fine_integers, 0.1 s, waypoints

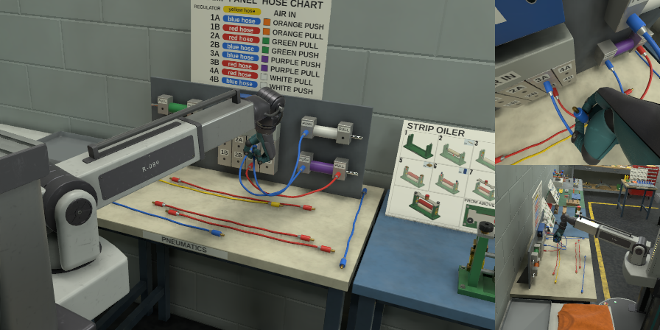R 724 -54 133, -18 67 -72, 61 -49 -62, 0, tips 16 44 101, 20 51 102, 7 32 70, -8 29 63, -17 31 56. Base. Camera -561 -793 719, 80 46 -38, 51 -86 4
72434,-5379,13300,-22109,-8623,-1057,0,1569,4363,10119,2017,5134,10191,743,3213,6969,-801,2883,6341,-1708,3080,5581,0,0,0

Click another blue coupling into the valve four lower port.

70529,-3179,14005,-21464,-10886,-816,0,2265,6673,8118,2615,3034,7890,739,3126,6829,-849,2898,6251,-1627,3085,5641,37,8,7
